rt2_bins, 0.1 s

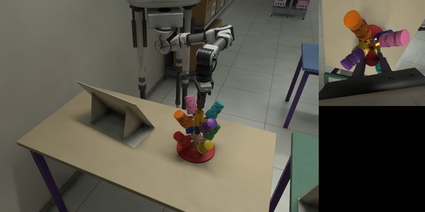R 748 104 297, 0 0 -100, -100 -2 0, 36. Base. Camera 1608 -149 926, -80 6 -59, 9 100 -2

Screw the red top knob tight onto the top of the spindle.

0 128 128 126 128 128 128 254 128 128 128
